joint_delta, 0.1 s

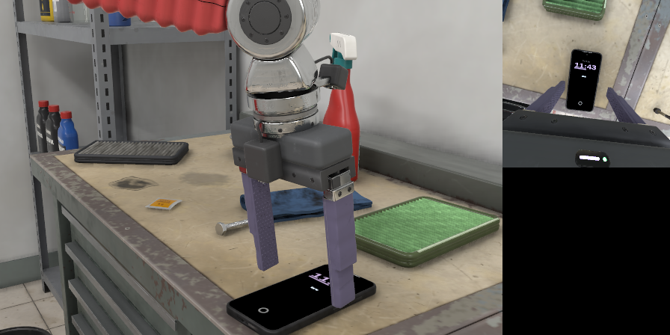R joints -45 47 56 7 71 -54, 530 543 942, -1 15 -99, 99 12 1, 104. Camera 988 189 1216, -82 52 -26, 53 85 0

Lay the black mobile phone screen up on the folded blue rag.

R495495528488492507500
